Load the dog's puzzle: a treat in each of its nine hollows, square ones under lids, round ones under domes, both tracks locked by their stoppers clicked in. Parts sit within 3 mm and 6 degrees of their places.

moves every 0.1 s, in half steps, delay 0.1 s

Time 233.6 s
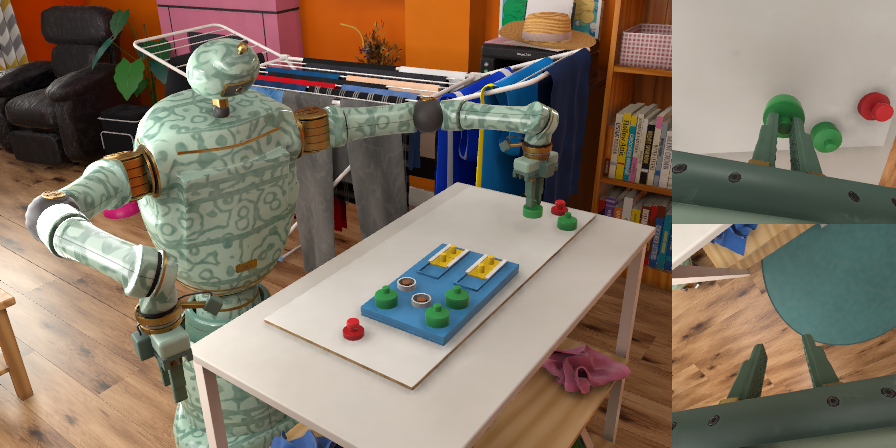C525 R423673463501600500556499417041e369614511 L612675628502600499583499556014e553625670

L425482422e501488497
L423486418
L423486418
L423490418
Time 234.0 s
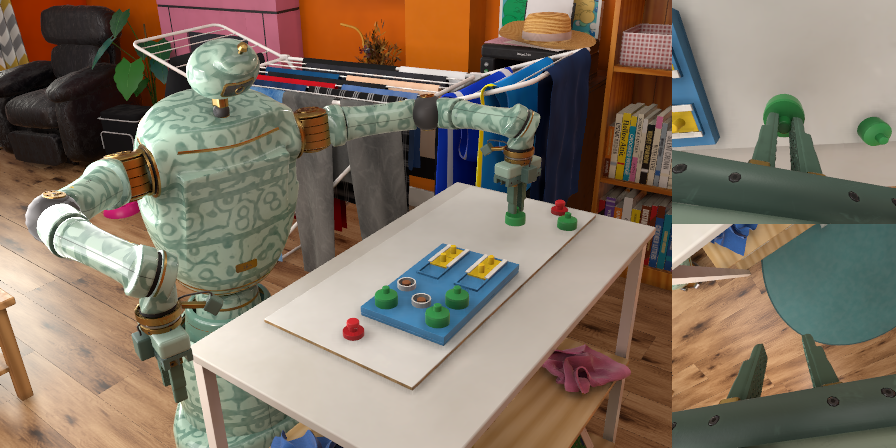C525 R423673463501600500556499417041e369614511 L597671611502600499583499556014e553623670

L423492418
L423492418
L423492418
L424496417
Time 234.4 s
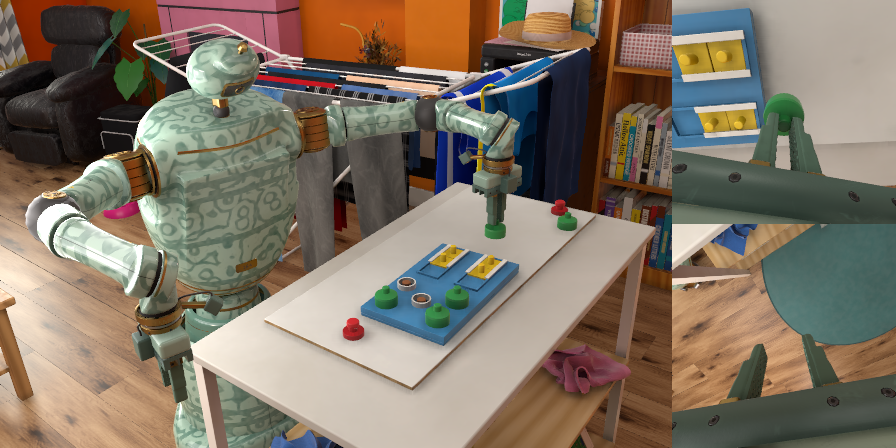C525 R423673463501600500556499417041e369614511 L581670594501600499583499556014e554622663

L425500419
L423500418
L422502421e495486433
L422506421
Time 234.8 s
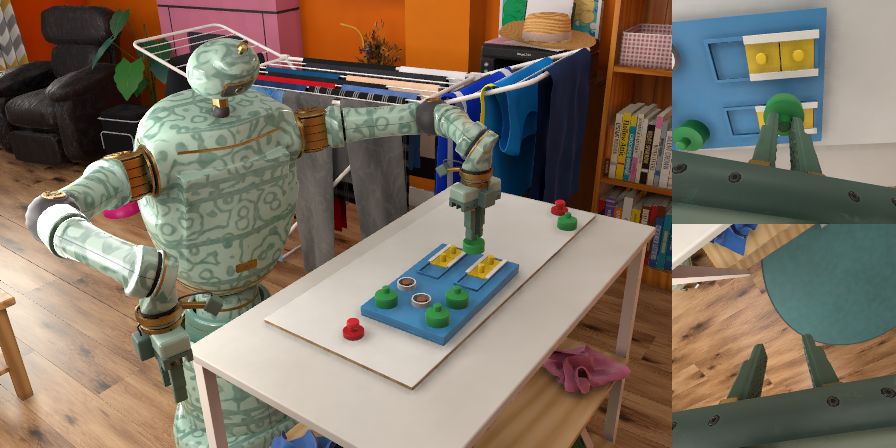C525 R423673462501600500556499417041e369614511 L564670577501600499583500556014e554620650

L425508422
L426512421
L428514420
L426516421
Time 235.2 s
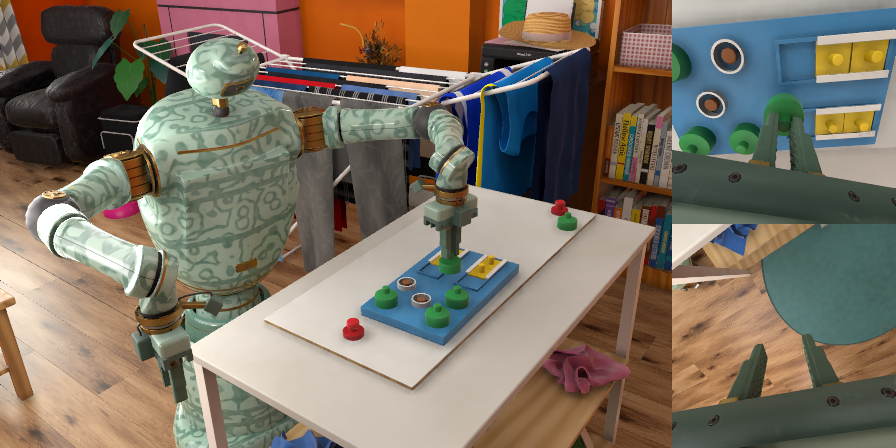C525 R423673462501600500556499417041e369614511 L551672562501600500583500556014e551619635

L429516424
L440514436
L454510451
L475504473
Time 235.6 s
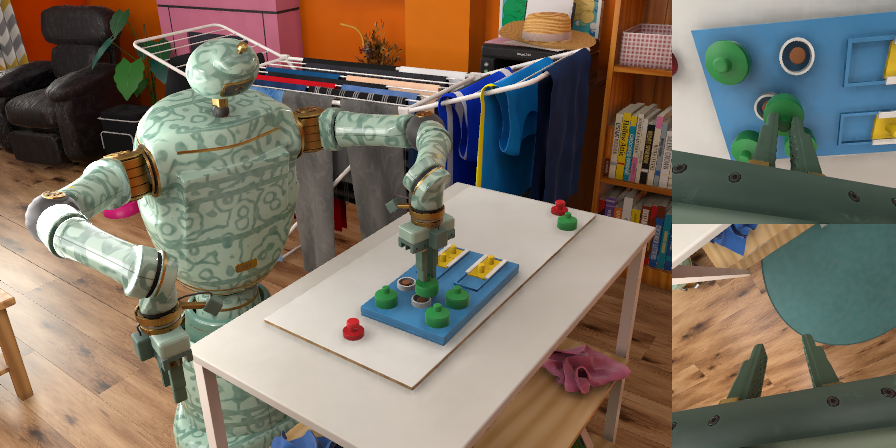C525 R423673462501600500556499417041e369614511 L535676545501600500583500556014e545619618

hold
L500498500
hold
hold
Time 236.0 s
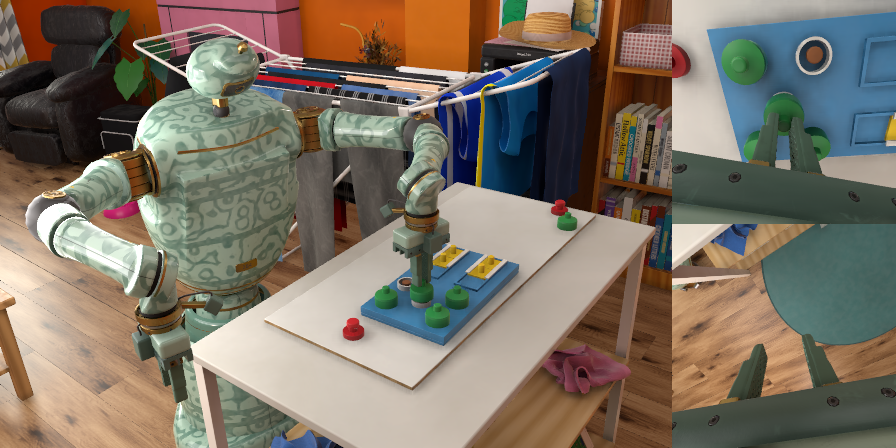C525 R423673463501600500556499417041e369614511 L533676543501600499583500556014e543620615

L501504502
L503510501
L503516501
L500520500
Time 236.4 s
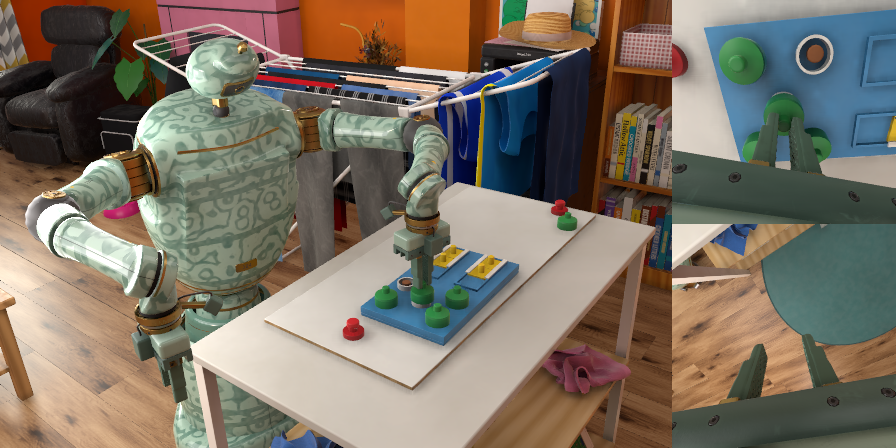C525 R423673462501600500556499417041e369614511 L533677542501600499583500556014e543621615

L498524501
L497528502
hold
hold
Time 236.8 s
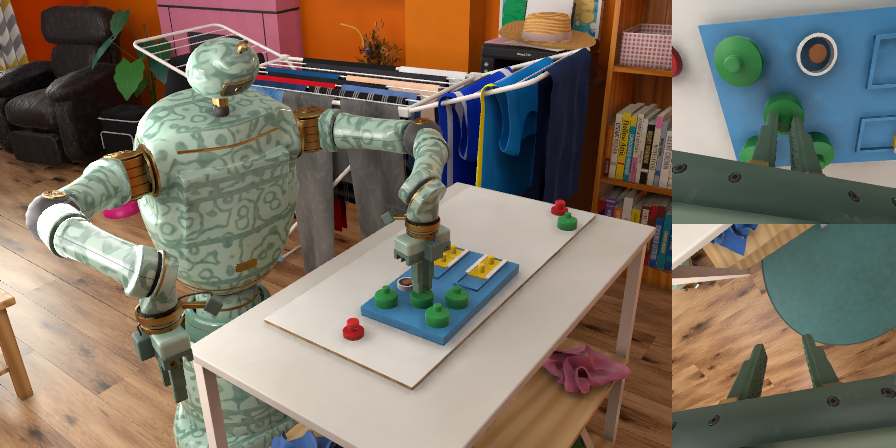C525 R423673463501600500556499417041e369614511 L533680542501600499583500556014e543622615

hold
hold
L500500500
hold
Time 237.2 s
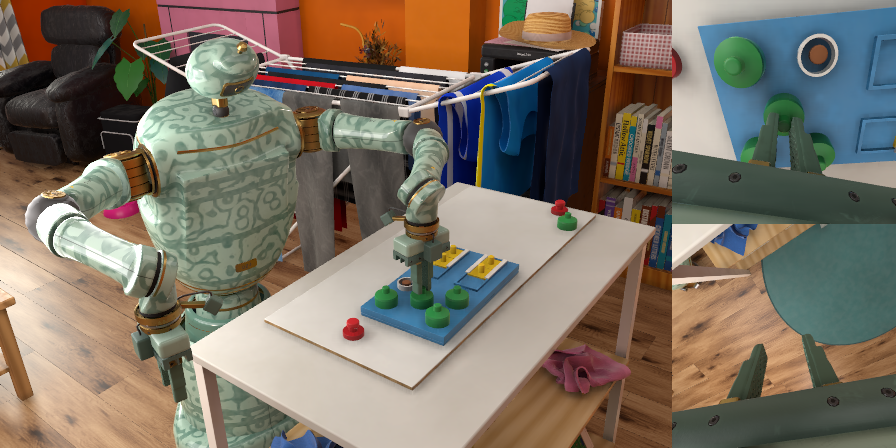C525 R423673463501600500556499417041e369614511 L533680542501600499583500556014e543623615

hold
hold
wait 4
L500498500500500500518
hold
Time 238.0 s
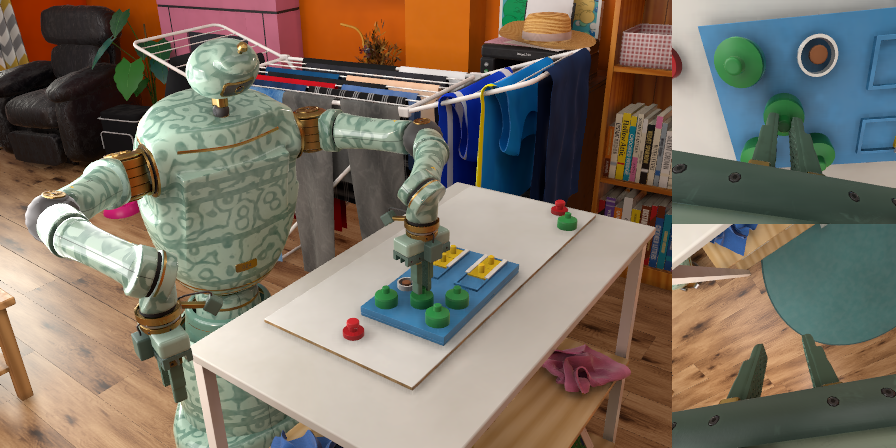C525 R423673462501600500556499417041e369614511 L533680542501600499583500556015e543622615

hold
L498486501
L498466501
L517462513
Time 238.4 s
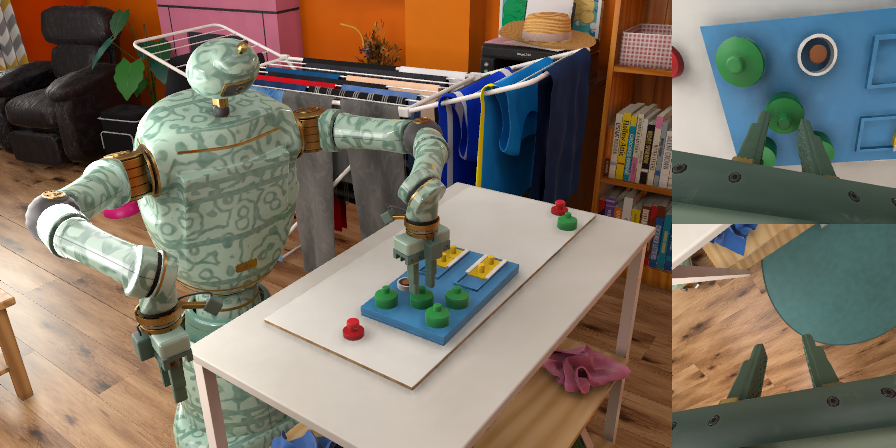C525 R423673462501600500556499417041e369614511 L533679542501600499583500555032e542622615

L543474533
L565484550
L575486558
L579488562
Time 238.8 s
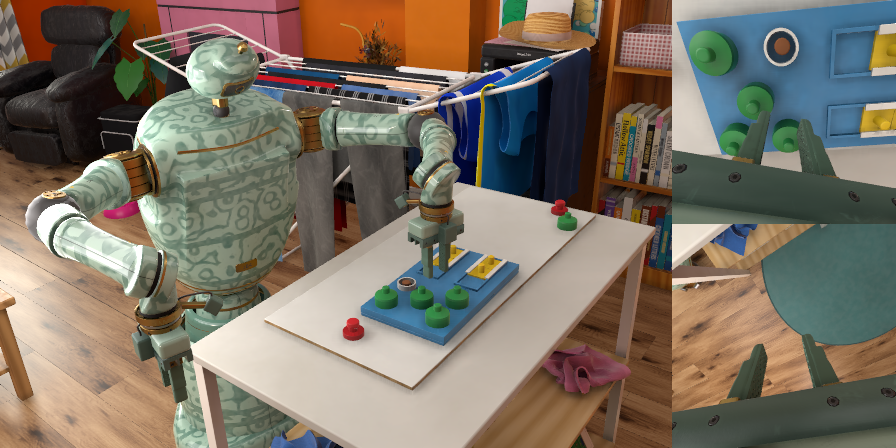C525 R423673462501600500556499417041e369614511 L543673549501600499583500556032e546619621

L579490562
L582492563
L585494563
L585496563
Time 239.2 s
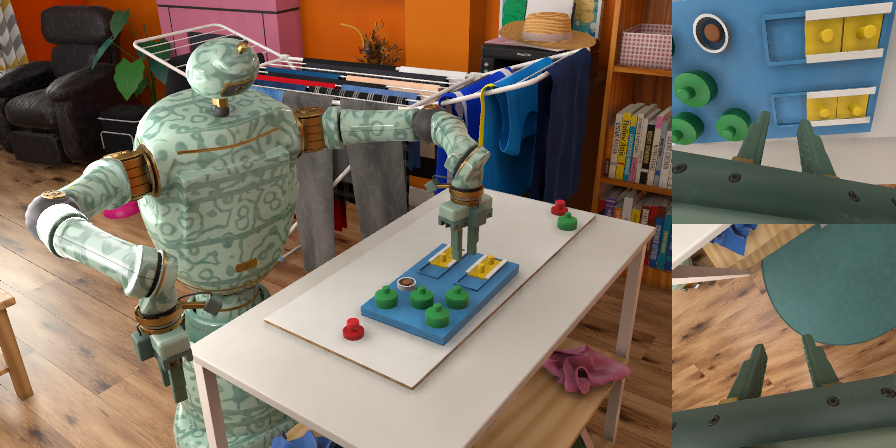C525 R423673462501600500556499417041e369614511 L560671562500600499583500555032e551620633

L582496563
L581498561
L581502561
L582506563
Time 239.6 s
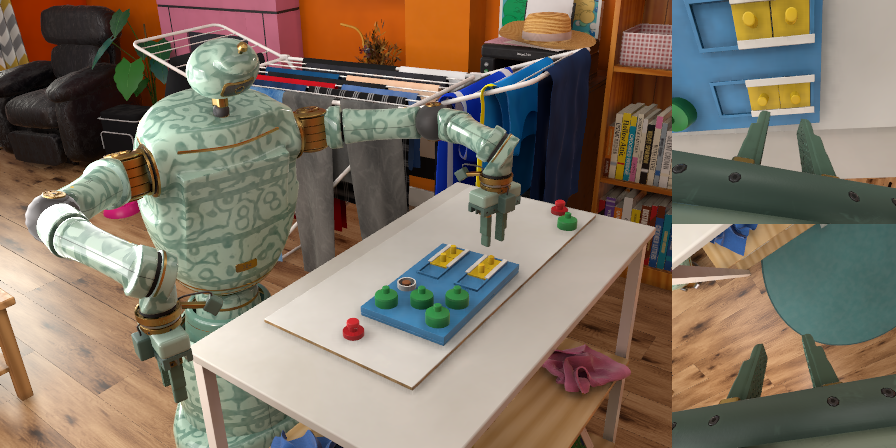C525 R423673462501600500556499417041e369614511 L578671575500600499583500555032e553621643

L580508564
L580508564
L582512563
L572512554
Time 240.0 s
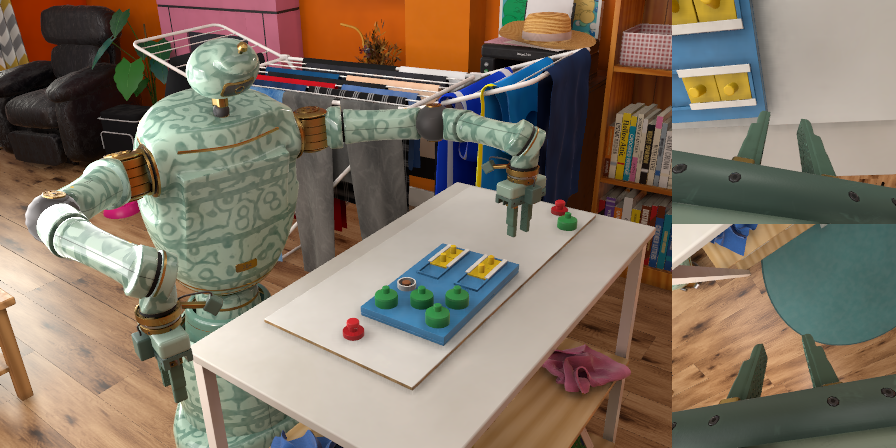C525 R423673462501600500556499417041e369614511 L596673588500600499583500555032e554623647

L557510545
L535504528
L514500512
hold
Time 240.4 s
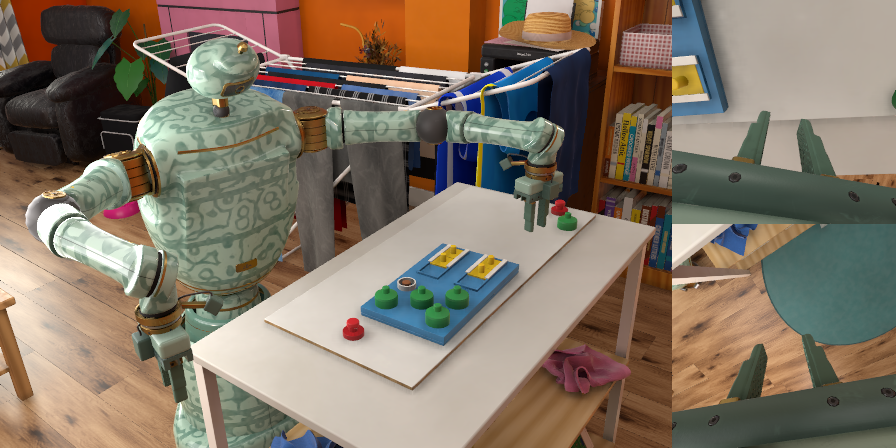C525 R423673463501600500556499417041e369614511 L606675596500600499583501555032e553625646

hold
B500501500
B498507500
B495516500
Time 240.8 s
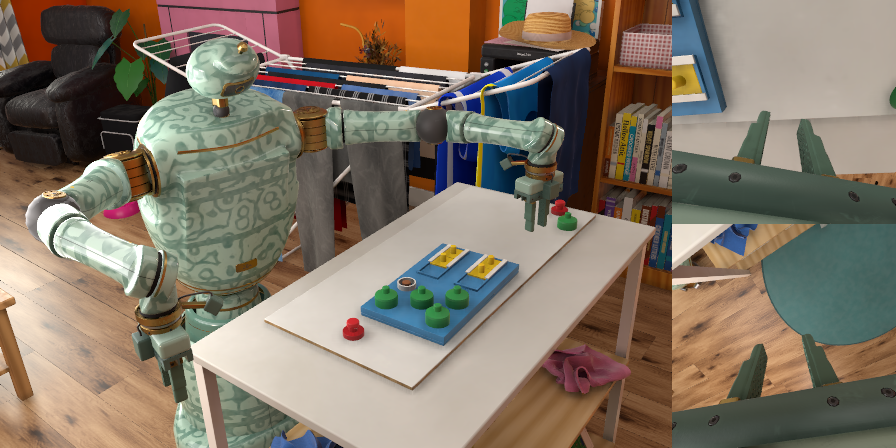C525 R423673463501600500556499417041e369614511 L606675596501600499583500555032e554625646

B492527500
B490537500
B488544499
B486549499
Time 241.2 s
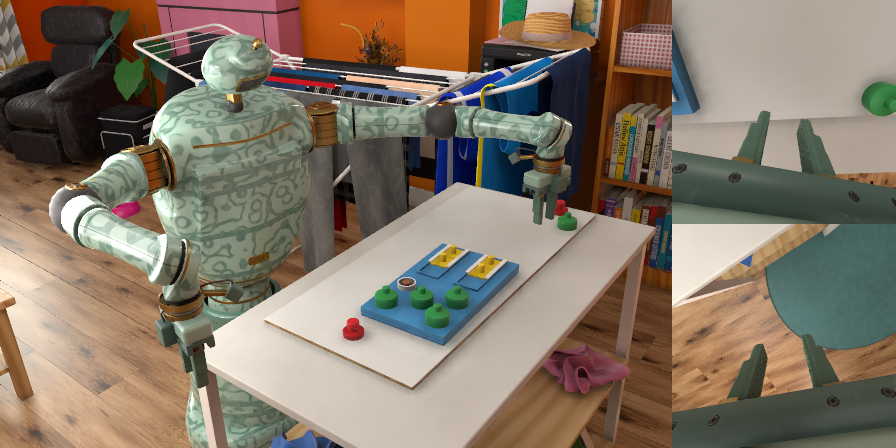C525 R432673473501600500556499417041e376614520 L615675606501600499583500556032e561625655

B486551500
B486550500
B487546500
B489540500
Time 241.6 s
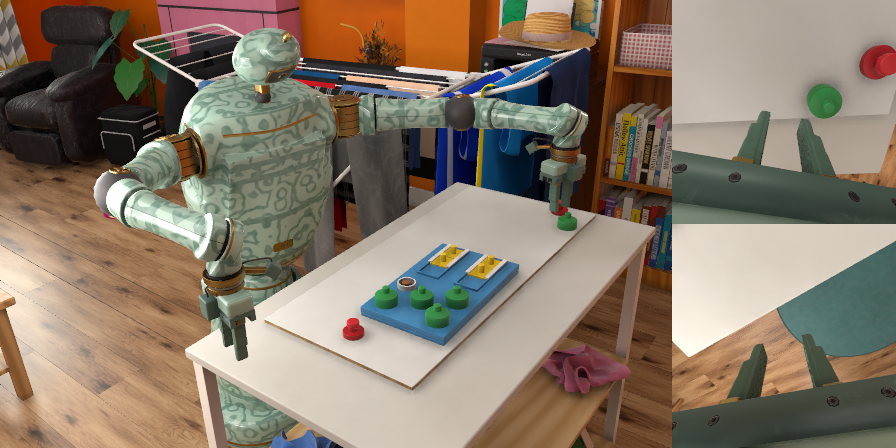C525 R446673489501600500556499417041e390614536 L629675623500600499583500555032e575625671

B491532500
B494521500
B497510500
R496502498
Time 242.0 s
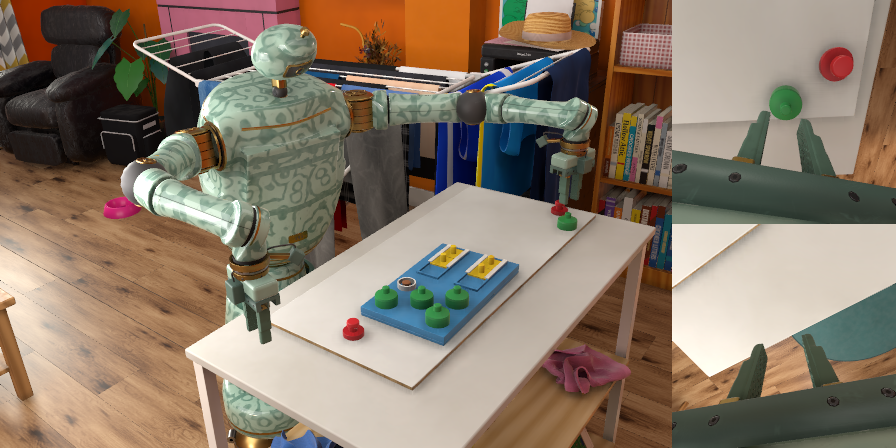C525 R454673499501600500556499417041e399614547 L637675632500600499583500555032e584625682

hold
hold
L501500502
hold
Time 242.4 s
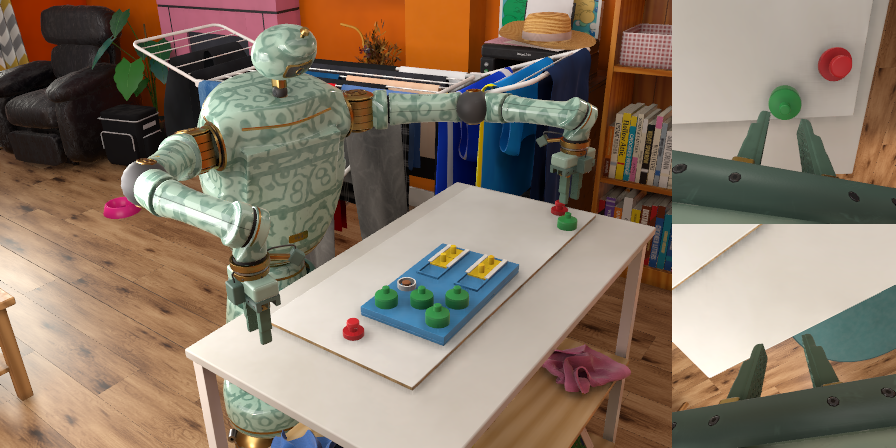C525 R454673499501600500556499417041e400614548 L637675632501600499583500555032e585625682

hold
hold
hold
L501530502
L502558503
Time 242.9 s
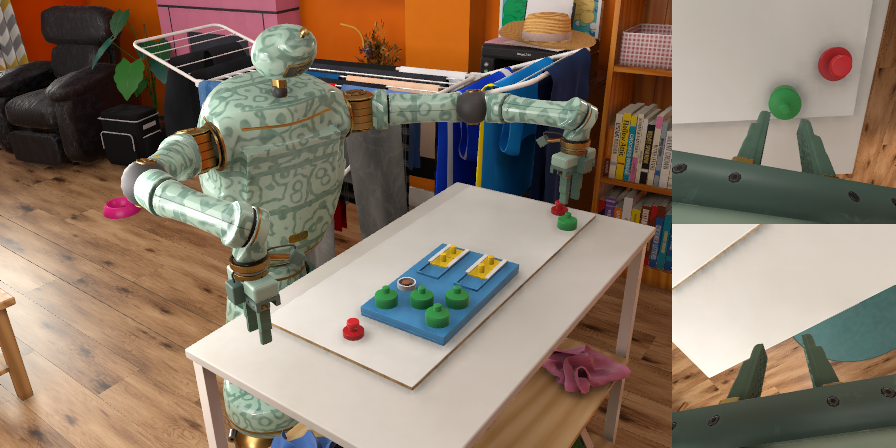C525 R454673499501600500556499417041e400614548 L637675632501600499583500555032e585625682

L500560504
L498540501
L498518501
hold
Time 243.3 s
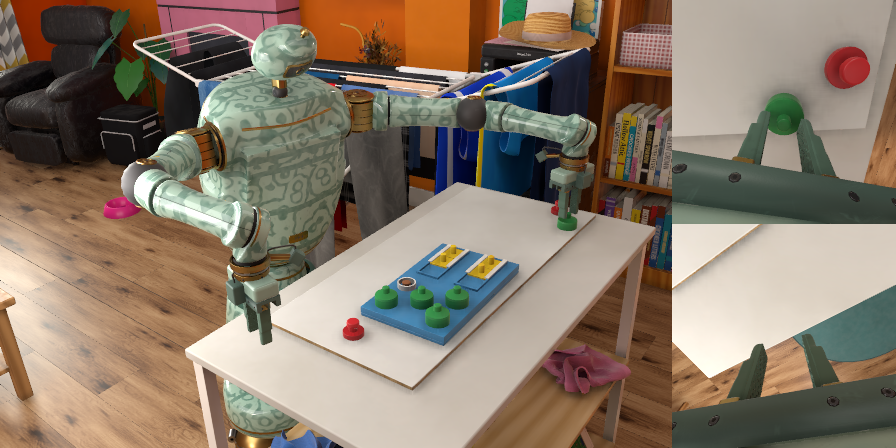C525 R454673499501600500556499417041e400614547 L638686632500600499583500555032e584629682

L500500500
hold
L498498501500500500468
L498498501
hold
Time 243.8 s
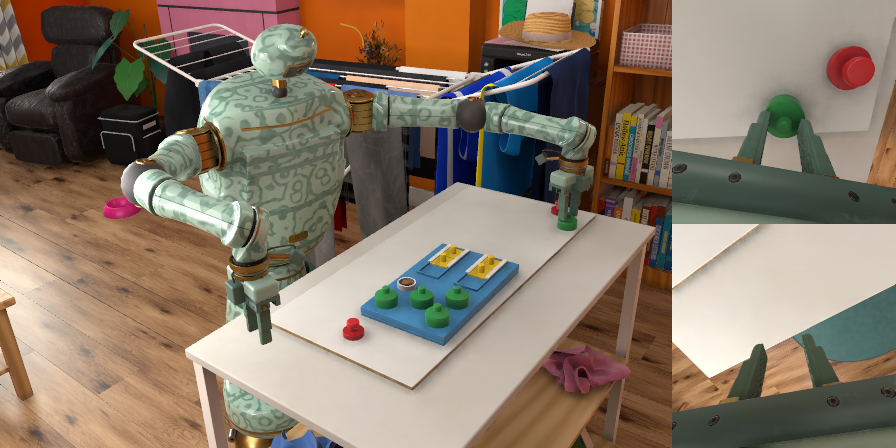C525 R454673499501600500556499417041e400614547 L638687632501600499583500555030e584630682

hold
L500496500
L500482500
L496464498
L476450487
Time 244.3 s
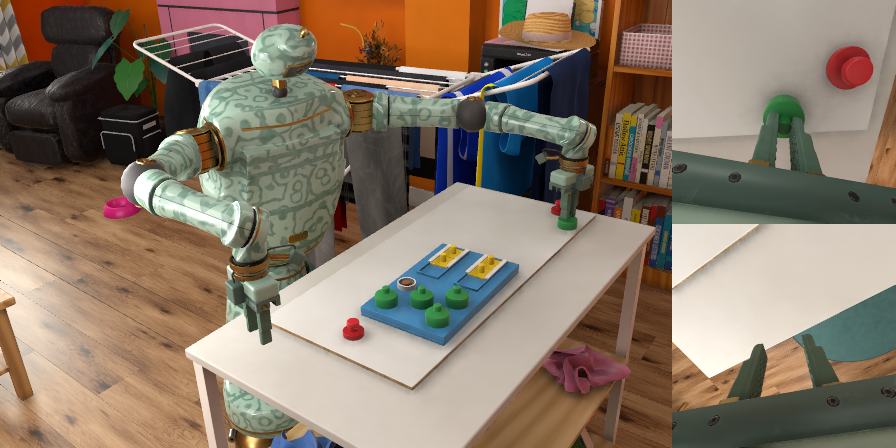C525 R454673499501600500556499417041e400614547 L638686632501600499583500555014e584629682

L453446472
L429454456
L413466445
L406478440
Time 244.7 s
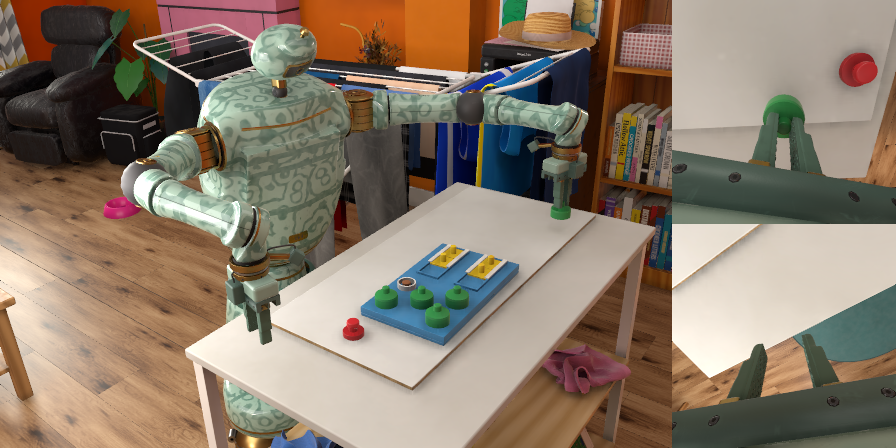C525 R454673499501600500556499417041e400614547 L629676626501600499583499555014e585625685

L405484438
L405488438e497484479
L402490438
L402490438
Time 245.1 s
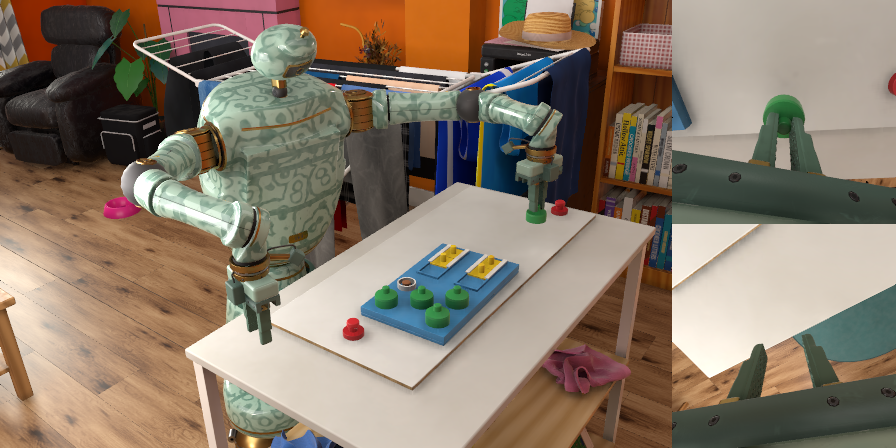C525 R454673499501600500556499417041e400614547 L612672615501600499583499555014e585623682

L403492439
L403492439
L403494439
L405496438
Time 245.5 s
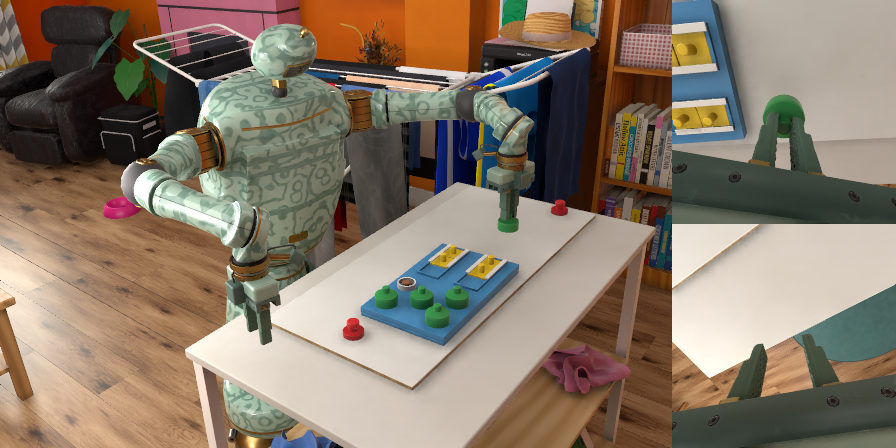C525 R454673499501600500556499417041e400614547 L589670601501600500583499555014e583620673

L405496438
L405498438
L406498440
L406500440
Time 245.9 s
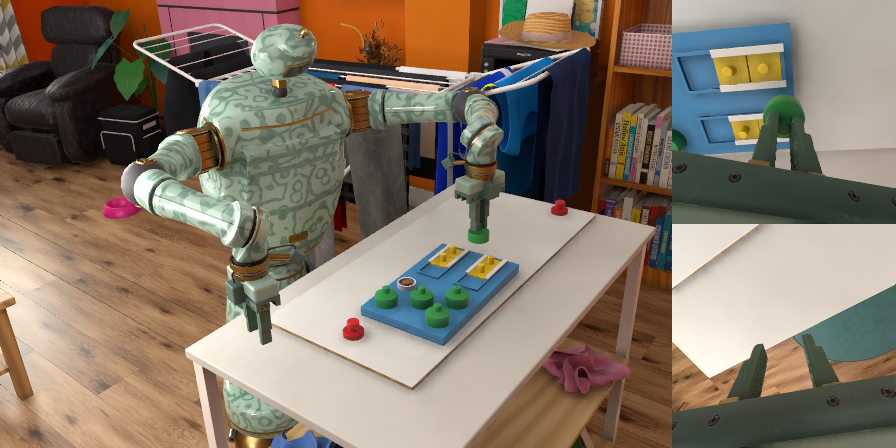C525 R454673499501600500556499417041e400614547 L569670588501600500583499556014e578618660

L405502438
L405508438
L407512439
L408516441
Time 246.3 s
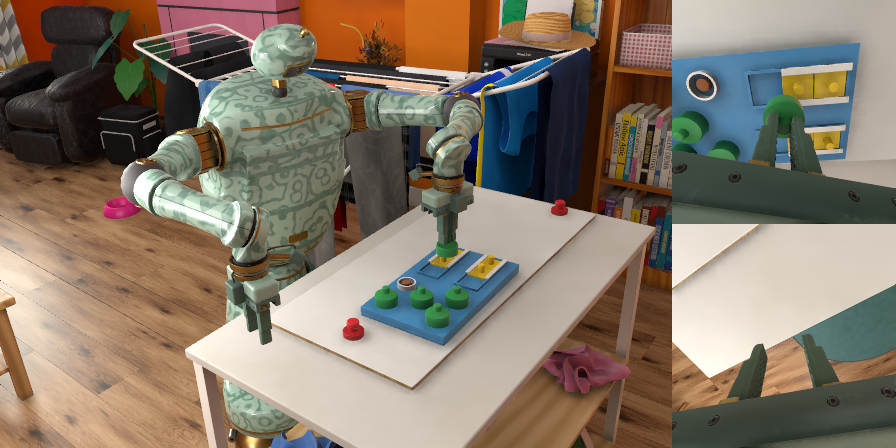C525 R454673499501600500556499417041e400614548 L549671575501600500583499555014e569617645

L411518441
L423518450
L441514463
L470506481
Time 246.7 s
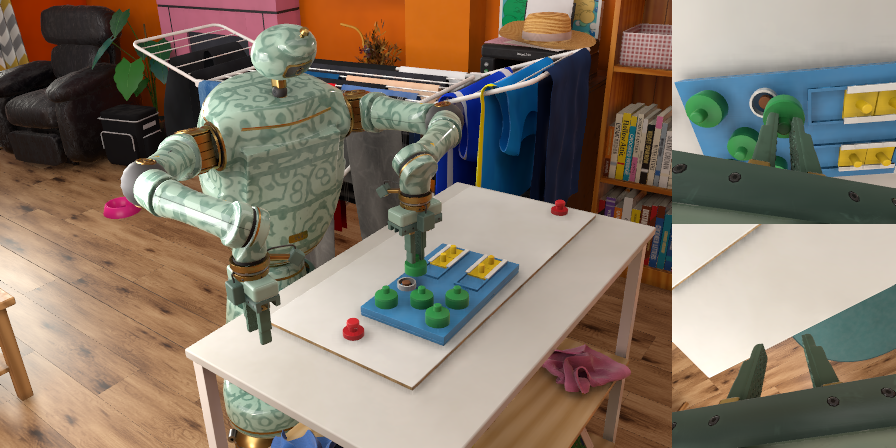C525 R454673498501600500556499417041e400614548 L532674564501600500583499555014e556618631

L490502495
hold
hold
L501498502
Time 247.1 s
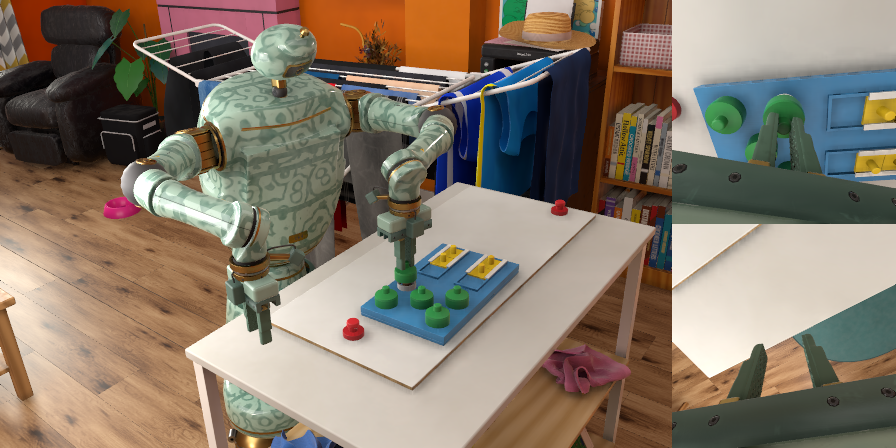C525 R454673499501600500556499417041e400614548 L526676560501600499583500555014e553619628

hold
L502498503
L502498503
hold
hold
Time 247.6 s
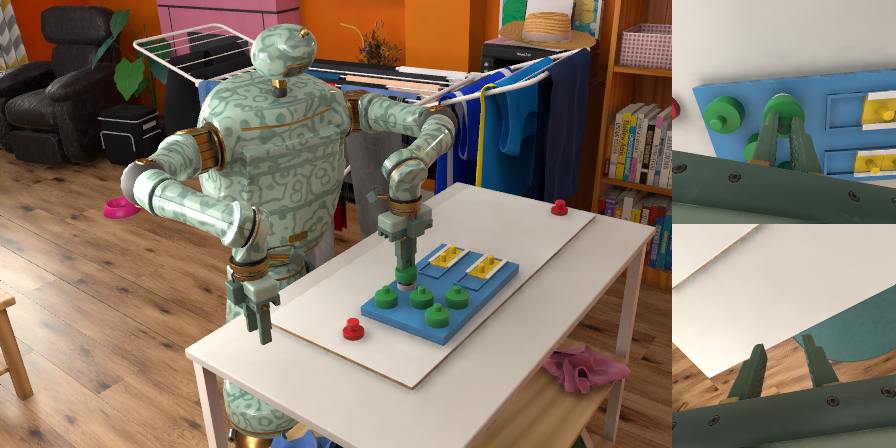C525 R454673498501600500556499417041e400614547 L527676561501600499583500555014e553619629

L500504500
L500512500
L500518500
L501520502
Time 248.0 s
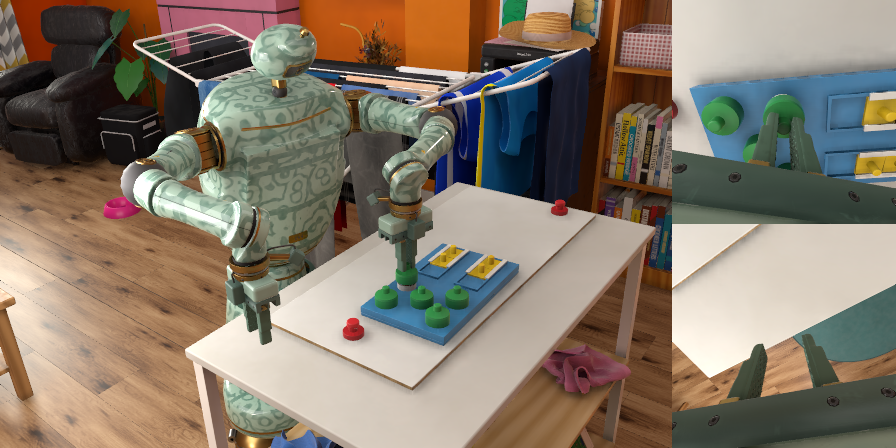C525 R454673499501600500556499417041e400614547 L527678561501600500583500555014e553620628

L501518502
L500514500
hold
hold
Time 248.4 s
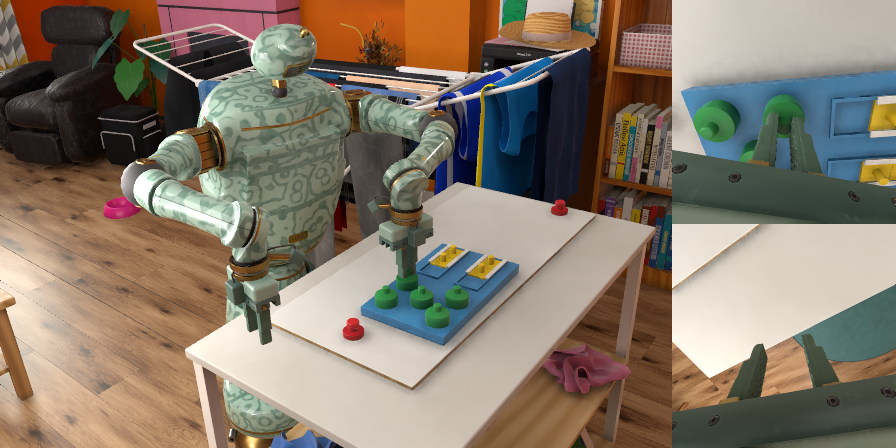C525 R454673499501600500556499417041e400614547 L527681560500600499583500555014e553622628

L499498503
hold
L501500502500500500526
hold
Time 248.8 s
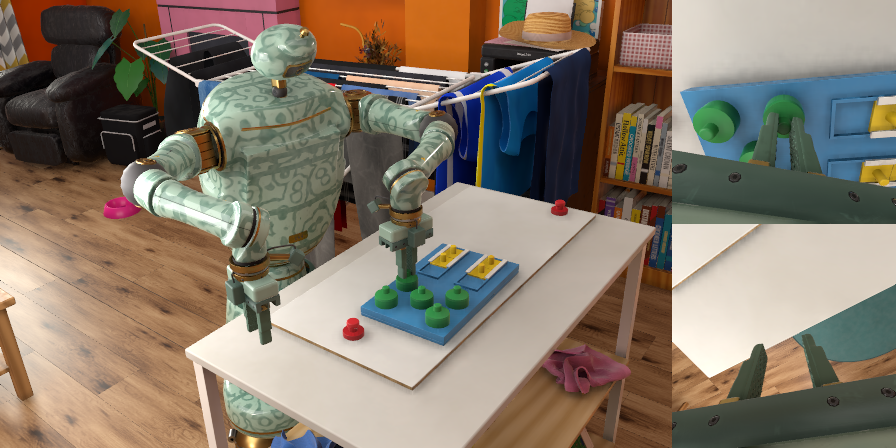C525 R454673499501600500556499417041e400614547 L527681561501600499583500555014e553623628

L498498501
hold
L498494501
L500474500
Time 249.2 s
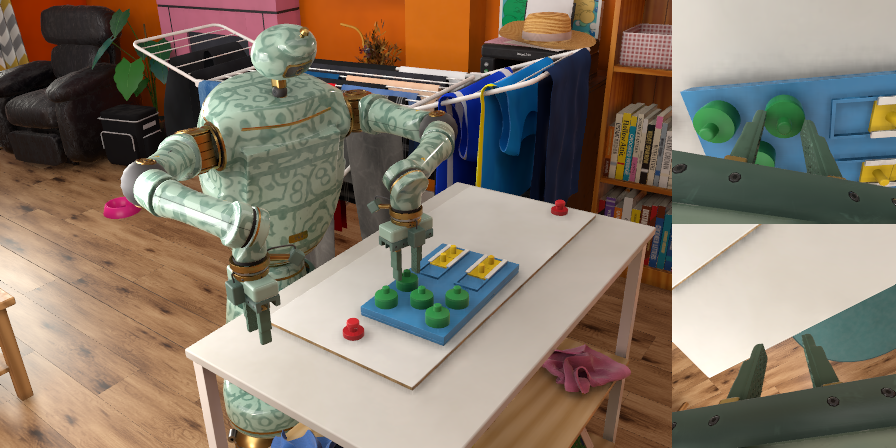C525 R454673499501600500556499417041e400614547 L527681561501600499583500555040e553623628

L503456505
L524462525
L554482547
L575494562500500500500
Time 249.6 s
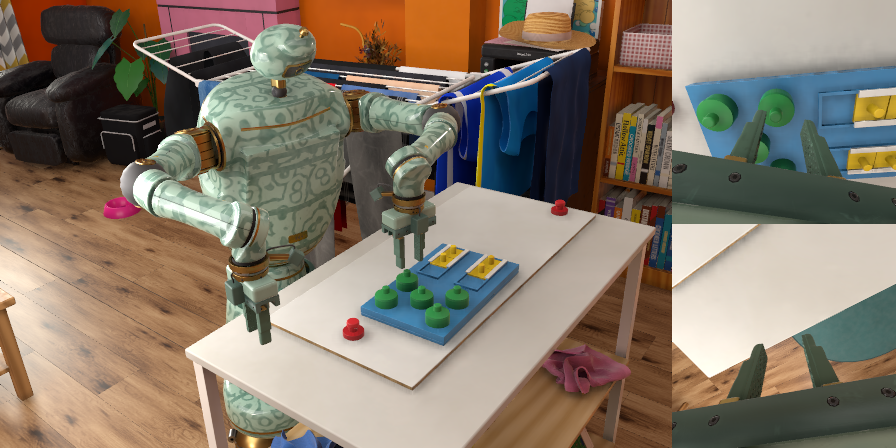C525 R454673498501600500556499417041e400614548 L530675564501600499583500555040e556619630

L584496571
L585494575
L585494575
L587496574
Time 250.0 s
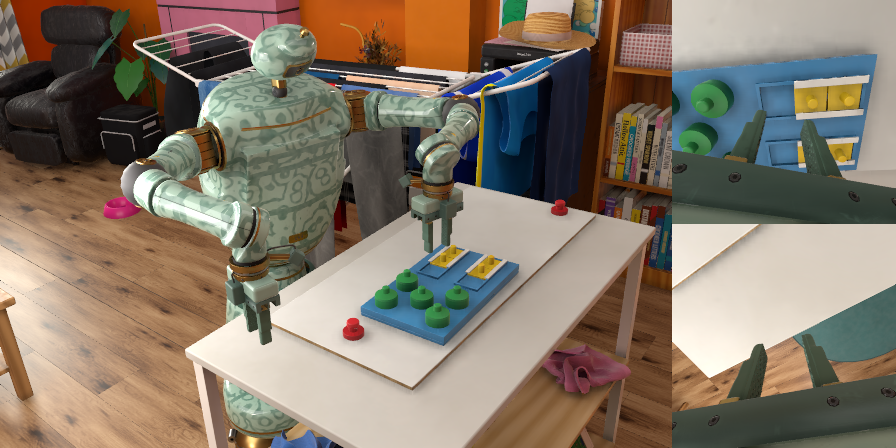C525 R454673499501600500556499417041e400614547 L548674578501600498583500555040e570618645

L588500576
L588500576
L588502576
L588502576
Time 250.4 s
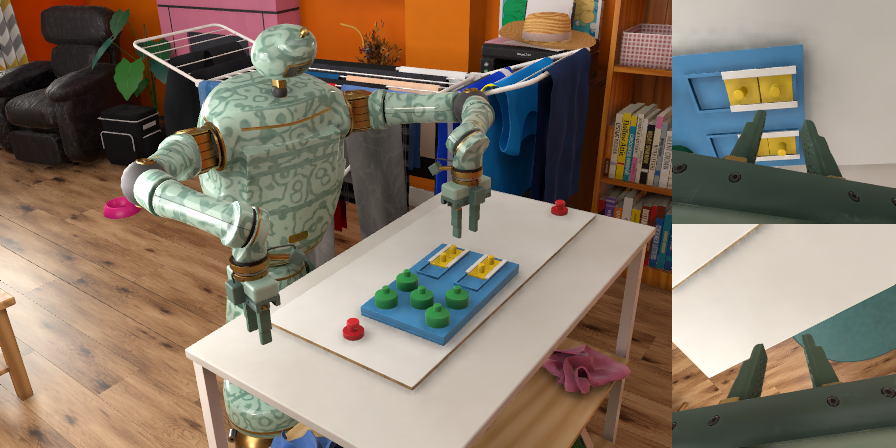C525 R454673499501600500556499417041e400614547 L566673593501600498583500555040e580619663

L588504576
L586504572
L586506572
L584506573
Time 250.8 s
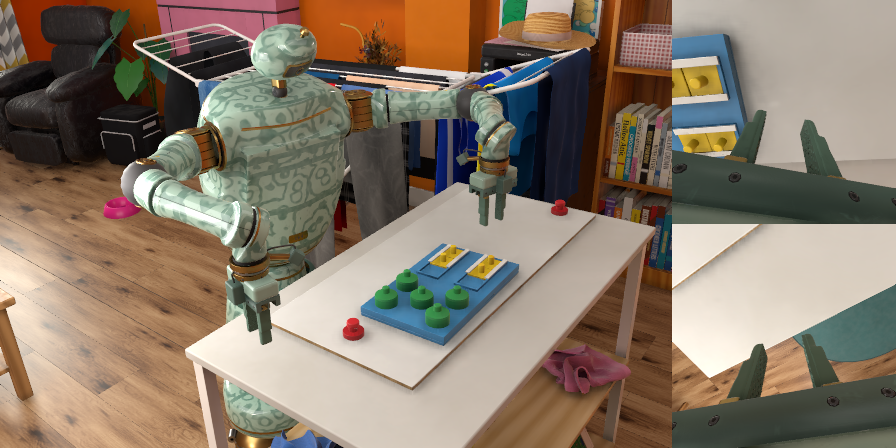C525 R454673499501600500556499417041e400614547 L585675608500600499583500555040e584621680

L585508575
L584508573
L584508573
L584508573
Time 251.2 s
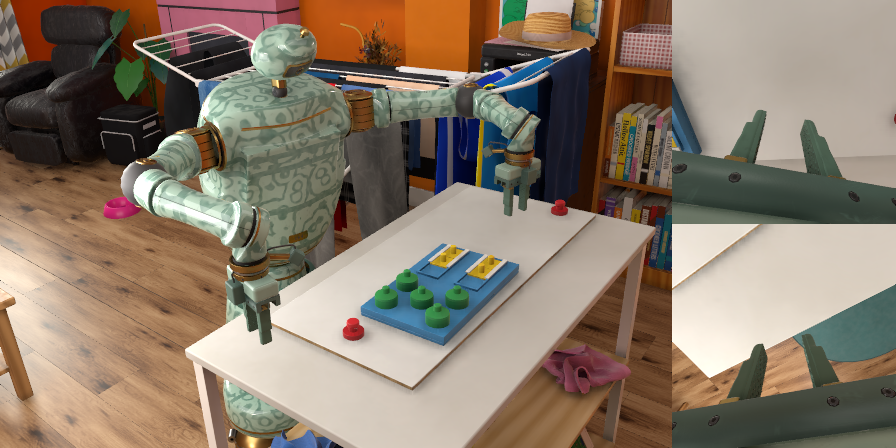C525 R454673499501600500556499417041e400614547 L603676624500600499583500555040e585624693

L584508573
L584510573
L585512575
L584512573
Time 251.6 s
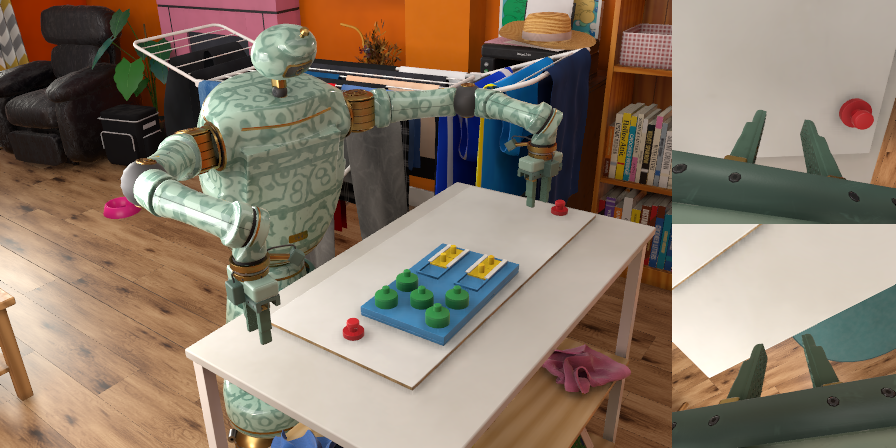C525 R454673499501600500556499417041e400614547 L621679639500600499583500555040e584625701

L582512570
L571512560
L552508543
L528504523
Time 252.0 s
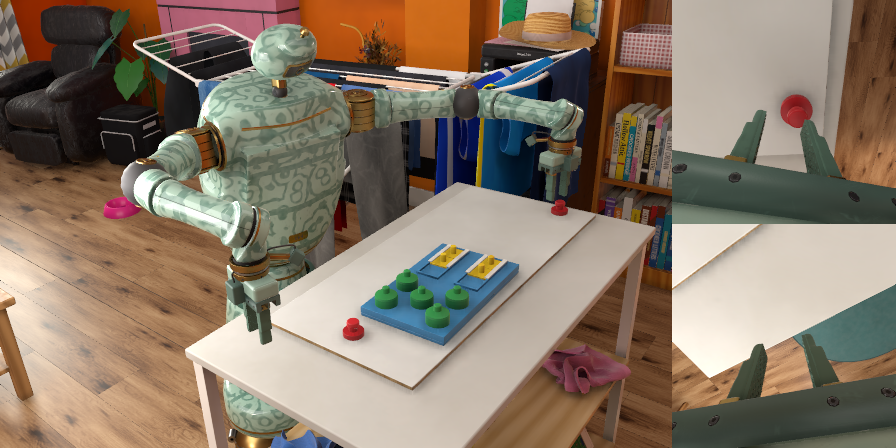C525 R454673499501600500556499417041e400614547 L637681653500600499583501555040e584627703

L510500508
hold
hold
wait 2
L499498498
